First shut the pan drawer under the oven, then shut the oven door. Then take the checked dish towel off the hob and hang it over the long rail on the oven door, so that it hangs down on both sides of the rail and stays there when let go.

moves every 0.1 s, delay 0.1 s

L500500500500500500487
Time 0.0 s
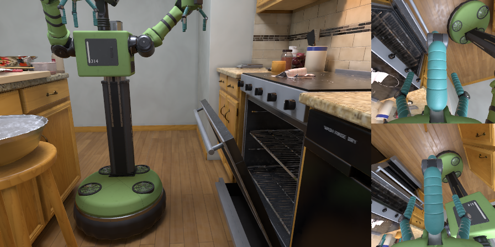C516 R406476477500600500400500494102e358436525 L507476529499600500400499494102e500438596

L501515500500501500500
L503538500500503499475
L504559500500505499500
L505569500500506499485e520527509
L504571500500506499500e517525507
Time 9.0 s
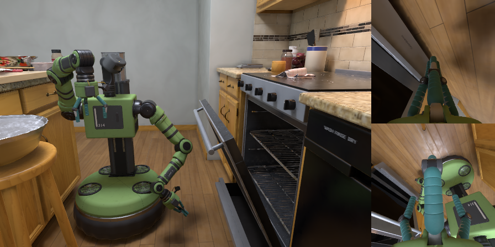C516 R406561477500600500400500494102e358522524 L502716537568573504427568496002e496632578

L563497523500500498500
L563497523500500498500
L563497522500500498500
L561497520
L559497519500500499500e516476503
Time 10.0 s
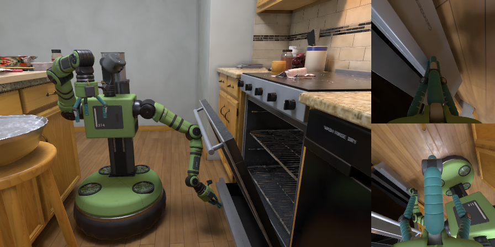C516 R406561477500600500400500494102e358522524 L551714552570571504429570496002e512613585

L554499510
L549499508
L544499507
L537499506
L529499504
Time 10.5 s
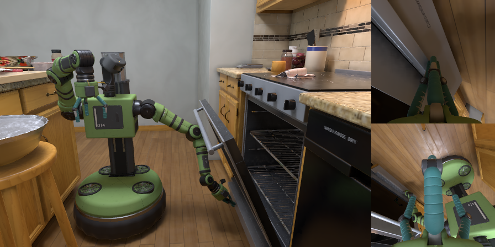C516 R406562477500600500400500494102e358522524 L571714555570571504429570496002e512613584

L518500503
L505500500
L479501494
L456502488500501501500
L439502483
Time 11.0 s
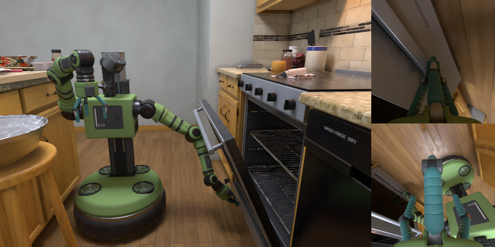C516 R406562477500600500400500494102e358522524 L574714555571571504429571496002e512614582

L434502482500500501500
L432502482500500501500e498504498
L432502482500499502500
L432502482
L433501482500500502500
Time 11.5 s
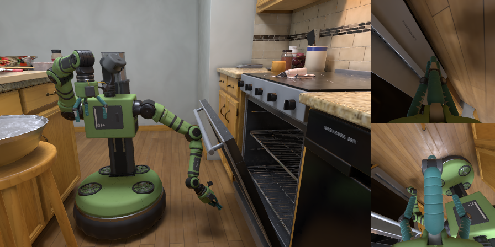C516 R406562477500600500400500494102e358522524 L546715547569572504428569496002e512614583

L432502482
L433502481500500501500
L432502482500500501500
L433502482500499502500
L433502482
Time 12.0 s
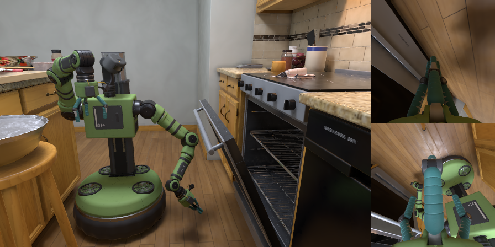C516 R406562477500600500400500494102e358522524 L517715540568574504426568496002e505623581

L433502482
L433502482500500501500e467528483
L436502484e467525482
L455501488
L477501494500500501500
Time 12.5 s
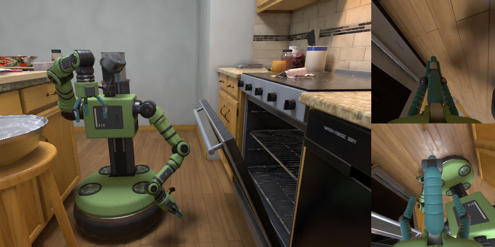C516 R406562477500600500400500494102e358522524 L489716532566575504425566496002e493635575

hold
hold
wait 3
R500499500 L500499500
R500496500e500495500 L500497500e500496500
R500492500e500491500 L500492500e499492500
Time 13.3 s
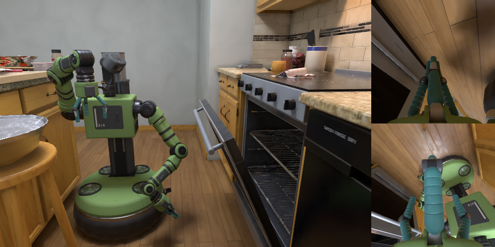C516 R406562477500600500400500494102e358522524 L486716531566575504425566496002e490637573

R500487500e500485500 L500487500e499487500
R500483500e500482500 L500482500e500482500
R500478500e500478500 L500478500e500478500
R500473500e501475500 L500473500e501474500
R500469500e502474500 L500469500e502472501
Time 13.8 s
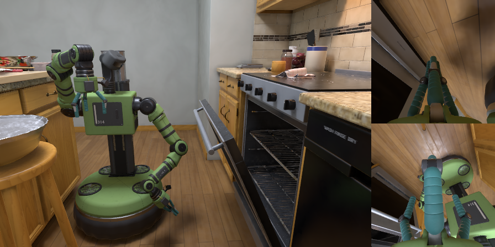C516 R406556477500600500400500494102e358516525 L486710531566575504425566496002e490632573

R500468500e502474500 L500468500e502472501
R500471500e501474500 L500471500e501473501
R500472500e501474500 L500472500e501473500
R500473500e501474500 L500473500e500473500
R500474500e500473500 L500474500e500474500
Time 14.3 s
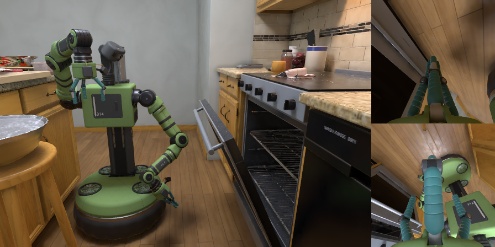C516 R406543477500600500400500494102e359505525 L486698531565576504425566496002e490620574

R500474500e500473500 L500474500e500474500
R500474500e500473500 L500474500e500474500
R500474500e500473500 L500474500e500474500
R500475501e499473500 L500475500e500474500
R500474500e500474500 L500474500e500474500
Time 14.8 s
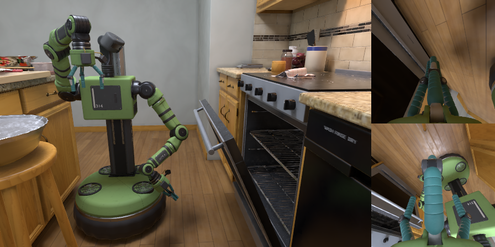C516 R406532477500600500400500494102e359494525 L486686531565575504425566496002e490609574

R500473500e500474500 L500474500e500474500
R500473500e500474500 L500474500e500474500
R500475500e499474500 L500475500e500474500
R500474500e500474500 L500474500e500474500
R500474500e500474500 L500474500e500474500
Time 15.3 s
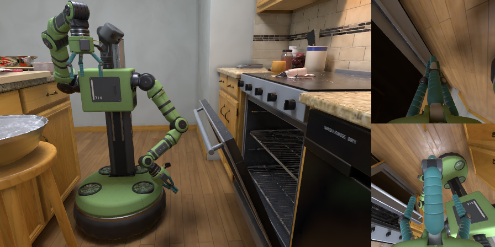C516 R406521477500600500400500494102e359483525 L486675531566575504425566496002e490598574

R500475500e500474500 L500474500e500474500
R500474500e500474500 L500474501e500474500
R500475500e500474500 L500475500e500474500
R500473500e500474500 L500474500e500474500
R500474500e500474500 L500474500e500474500
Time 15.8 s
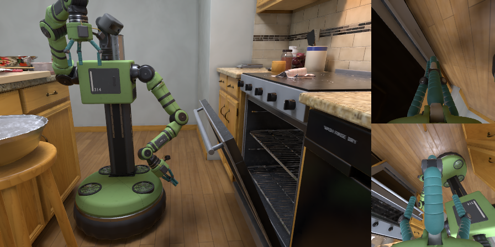C516 R406509477500600500400500494102e359472525 L486664531565575504425566496002e490587574

R500473500e500474500 L500473500e500474500
R500475500e500474500 L500474500e500474500
R500476500e499474500 L500475500e500474500
R500475500e499474500 L500475500e499474500
R500474500e500474500 L500474500e500474500
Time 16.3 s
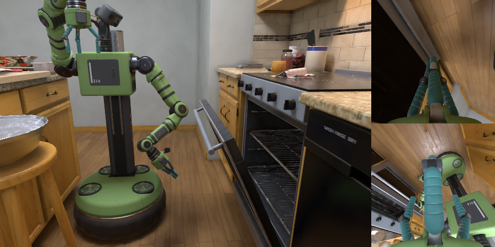C516 R406499477500600500400500494102e359461525 L486653531566575504425566496002e490576574

R500473500e500474500 L500474500e500474500
R500474500e500474500 L500474500e500474500
R500475500e499474500 L500475500e499474500
R500478500e498473500 L500477500e498475500
R500481500e497474500 L500481500e497477499
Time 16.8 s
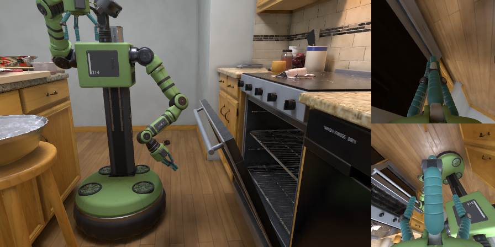C516 R406487477500600500400500494102e359449525 L486642531566575504425566496002e490565574

R500486500e498480500 L500486500e498482499
R500491500e499488500 L500492500e499489499
L500496500
hold
hold
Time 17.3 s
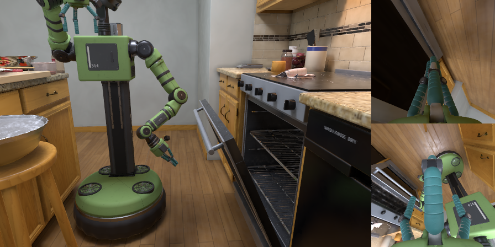C516 R406482477500600500400500494102e358442525 L486637531566575504425566496002e489558573

hold
R500499500 L509478500500500501500
L517456500500500503500
L525437500500500504500
L526434501500500504500
L527434501500500503500
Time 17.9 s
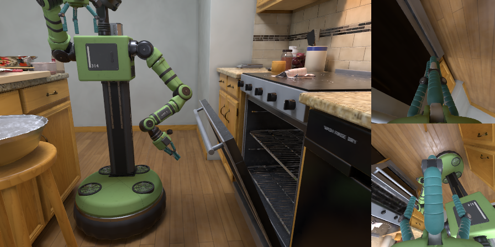C516 R406482477500600500400500494102e358442525 L490625531563577503423563495002e498552576

L527435501500500503500
L528440501500500503500
L529448501
L533458501
L537465501501500500500
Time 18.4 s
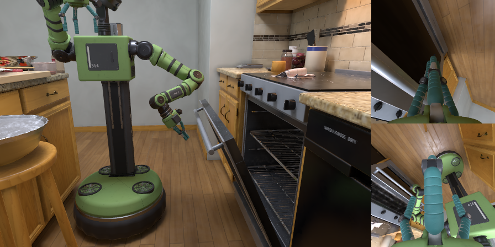C516 R406482477500600500400500494102e358442525 L502599532559580503420559495002e513532579

L543470502
L547472502501500498500
L551473502500500497500
L559471503500500494500
L564472503500500493500
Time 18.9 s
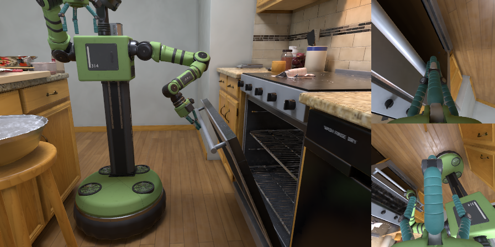C516 R406482477500600500400500494102e358442525 L518587532559581503419559496002e521508580

L564475503500500493500e498442495
L564478503501499493500
L564480503501499494500
L565483503501500494500
L564485503500500494500
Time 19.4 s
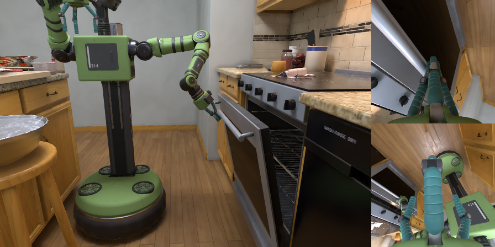C516 R406482477500600500400500494102e358442525 L543577534565576504424565496002e521483578

L560488503500500495500
L554491503500500495500
L544493502
L532496502
L519498501
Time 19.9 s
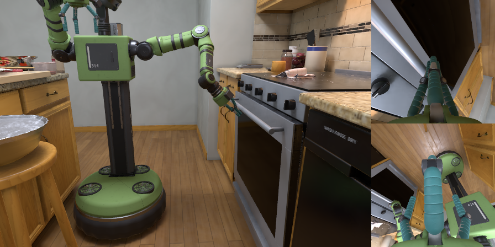C516 R406482477500600500400500494102e358442525 L567571535570571504429570496002e520478578

L505498501
L482492501
L463482501
L460466499
L472452497
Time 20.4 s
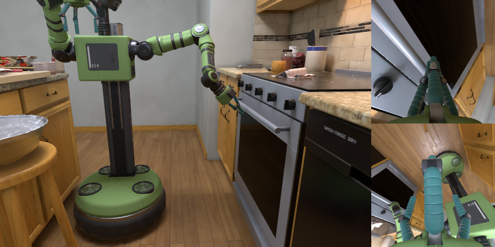C516 R406482477500600500400500494102e358442525 L567569535571571503429571496002e519475579

L492442494
L507438492
L515437491
L518437491e479465507
L521438491500500499500e481471505
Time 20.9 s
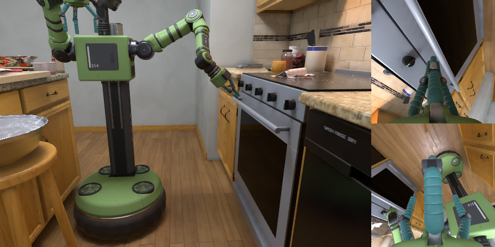C516 R406482477500600500400500494102e358442525 L562546533570571504429571496002e512458581

L526439490500500497510
L534445489501500496506
L542451489501499494512
L551463489501499492500
L558475489500499489518
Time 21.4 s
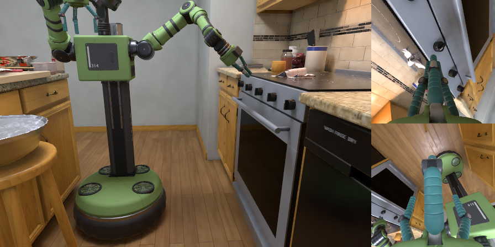C516 R406482477500600500400500494102e358442525 L574521529573568504432573496011e507449582

L563488490500499487500
L566497491501498486513e516529471
L567502491501498485500
L563503491501499485500
L544503494
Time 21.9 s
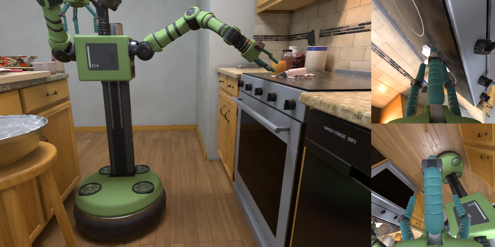C516 R406482477500600500400500494102e358442525 L600515525583555507445583496041e512459572

L523502498500500494500
hold
hold
hold
hold
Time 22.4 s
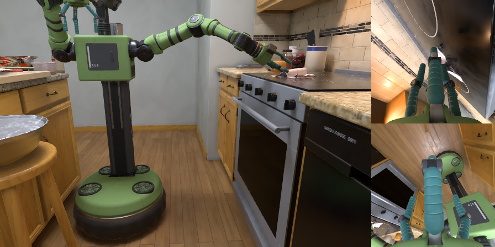C516 R406482477500600500400500494102e358442525 L611515524588547508453588496041e515467567

hold
L519502505500500500495
L537505510500500500492
L547509514
L542514513
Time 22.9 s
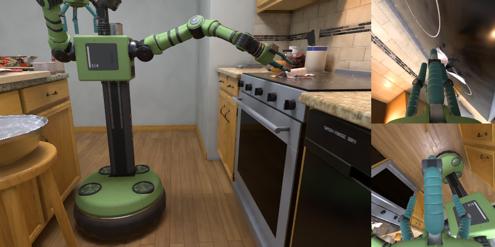C516 R406482477500600500400500494102e358442525 L616515525588547508453588496033e516470566

L528516509
L516516505500500499489
L506513502
L502509500500500500488
L500506500
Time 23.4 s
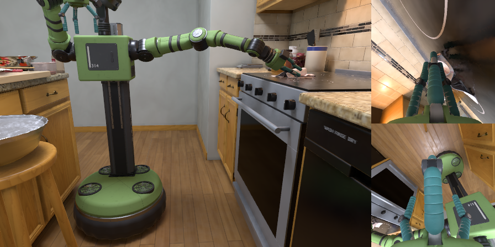C516 R406482477500600500400500494102e358442525 L628521528588547508454588496022e518484559

L499505500500500500488
L499504500
L499504500
hold
hold
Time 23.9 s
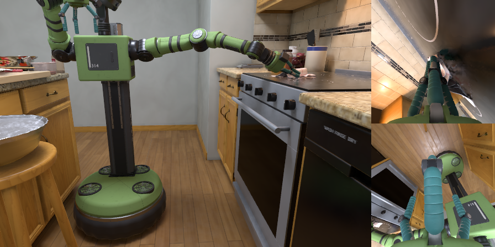C516 R406482477500600500400500494102e358442525 L628523528588546508454589496003e518484559

hold
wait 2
L496492500500501501500e499487508
L491481501500503501500e500473516
L488471501500504501500e499467524
L484464502499505500500e498465530
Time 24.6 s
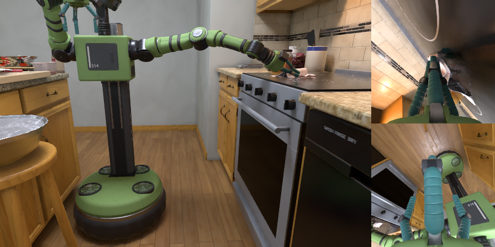C516 R406482477500600500400500494102e358442525 L627522528588547507453588496003e518481561

L481459501500506500500e495465532
L478454499500509501500e491461534
L474449496501513502500e488460535
L469444494500517502500e485460539
L465441491500520502500e482463541
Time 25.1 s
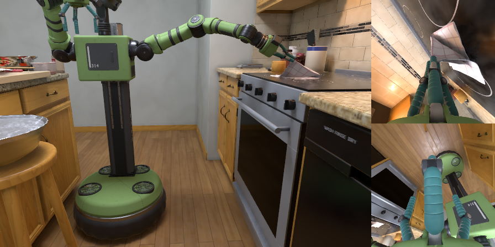C516 R406482477500600500400500494102e358442525 L619505528588548497452588502003e516465574

L462440489500522502500
L461439488501523503500
L461439487501524503500
L460439487501525503500
L459440488501525502500
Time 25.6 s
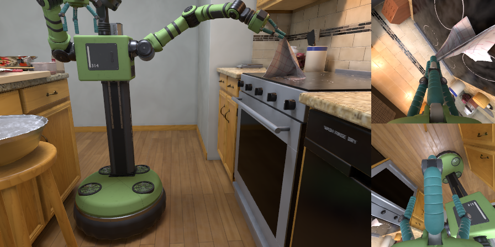C516 R406482477500600500400500494102e358442525 L603480523581551471452586517003e508453591

L458441489502525502500
L457442491502525502500
L457444491502526502500
L460456492502524503500
L470482494503520503500
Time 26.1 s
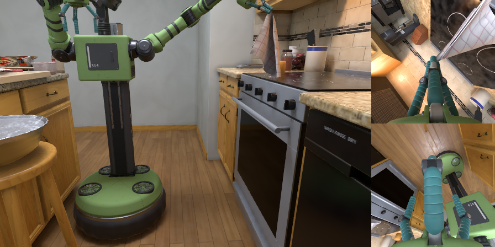C516 R406482477500600500400500494102e358442525 L586456519564555446458584535003e506452598

L483512495504514504500e505509503
L497536497504508504500e508515506
L509546499504504504500e510518505
L517547500503501504500e512520501
L523543500503501503500e513520495
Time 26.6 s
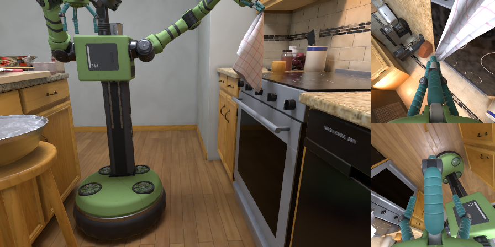C516 R406482477500600500400500494102e358442525 L579459517549560437462580547003e508456599

L528540501503500502500e513519490
L527534501
L518523501
hold
hold
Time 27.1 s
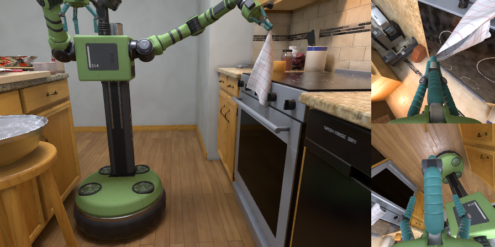C516 R406482477500600500400500494102e358442525 L589476518547564439460577550003e514464596

hold
hold
hold
hold
L500499500
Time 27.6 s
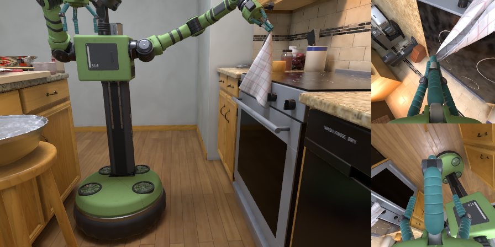C516 R406482477500600500400500494102e358442525 L589476518547564439460577550003e514464597

hold
hold
hold
hold
hold
